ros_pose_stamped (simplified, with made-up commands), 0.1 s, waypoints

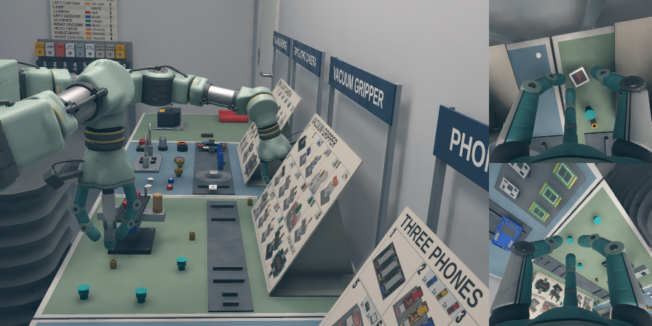R 354 -254 150, 0 1 -100, -23 97 1, 29, tips 0 -23 146, 20 11 146, -19 12 147. L 736 308 43, 34 0 -94, 34 -93 12, 36, tips 0 43 147, 15 -9 147, -15 -9 146. Base. Camera 504 -1087 523, 8 96 -28, 100 -7 4
right_pose: {position: {x: 0.3544, y: -0.2540, z: 0.1496}, orientation: {x: -0.113, y: 0.994, z: 0.003, w: 0.001}}
right_gripper: {position: 0.0291}
right_thumb: {thumb_x: 0.0000, thumb_y: -0.0227, thumb_z: 0.1465}
right_index: {index_x: 0.0196, index_y: 0.0109, index_z: 0.1462}
right_middle: {middle_x: -0.0194, middle_y: 0.0115, middle_z: 0.1466}
left_pose: {position: {x: 0.7364, y: 0.3078, z: 0.0430}, orientation: {x: 0.968, y: 0.181, z: 0.169, w: 0.032}}
left_gripper: {position: 0.0361}
left_thumb: {thumb_x: 0.0000, thumb_y: 0.0433, thumb_z: 0.1468}
left_index: {index_x: 0.0152, index_y: -0.0086, index_z: 0.1469}
left_middle: {middle_x: -0.0151, middle_y: -0.0089, middle_z: 0.1464}
base: {forward: 0.0000, left: 0.0000, turn_left: 0.000}

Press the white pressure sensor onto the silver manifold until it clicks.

right_pose: {position: {x: 0.3544, y: -0.2545, z: 0.1490}, orientation: {x: -0.118, y: 0.993, z: 0.000, w: 0.001}}
right_gripper: {position: 0.0286}
right_thumb: {thumb_x: 0.0000, thumb_y: -0.0210, thumb_z: 0.1463}
right_index: {index_x: 0.0197, index_y: 0.0108, index_z: 0.1462}
right_middle: {middle_x: -0.0187, middle_y: 0.0117, middle_z: 0.1465}
left_pose: {position: {x: 0.7379, y: 0.3077, z: 0.0289}, orientation: {x: 0.968, y: 0.180, z: 0.171, w: 0.032}}
left_gripper: {position: 0.0360}
left_thumb: {thumb_x: 0.0000, thumb_y: 0.0427, thumb_z: 0.1469}
left_index: {index_x: 0.0156, index_y: -0.0089, index_z: 0.1470}
left_middle: {middle_x: -0.0149, middle_y: -0.0089, middle_z: 0.1465}
base: {forward: -0.0002, left: -0.0003, turn_left: 0.000}
